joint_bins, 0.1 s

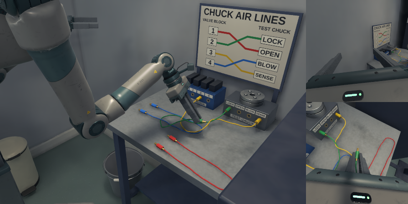R joints 11 -8 6 106 -39 -96 51, 553 -363 90, 20 -52 -83, -93 -37 1, 14. L joints -4 26 20 123 -102 50 -38, 589 322 365, 84 -54 -7, -54 -84 -2, 128. Torso joints 902. Base. Camera -135 -795 629, 62 61 -50, 69 -72 -2

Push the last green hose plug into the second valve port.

127 129 123 129 134 132 119 0 128 128 128 128 128 128 128 255 128 128 128 128
